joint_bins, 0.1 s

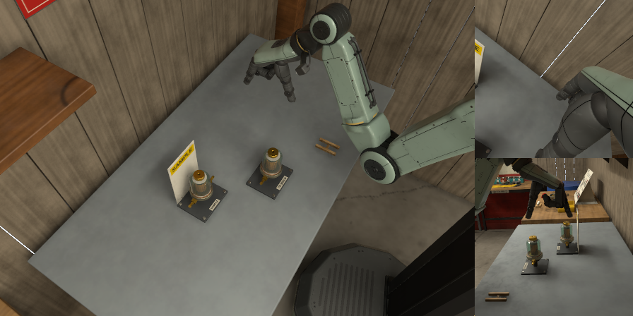R joints 33 16 126 11 -107 -11, 532 -224 256, -1 0 -100, 97 -26 -1, 81, tips 19 -13 147, 20 122 149, 8 53 90, -13 48 80. Torso joints 766. Camera 414 503 974, 16 -55 -82, -96 -27 0

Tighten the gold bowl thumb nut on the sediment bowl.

131 133 123 130 128 126 180 128 128 128 128 128 128 128 128 128 128 128 128 128
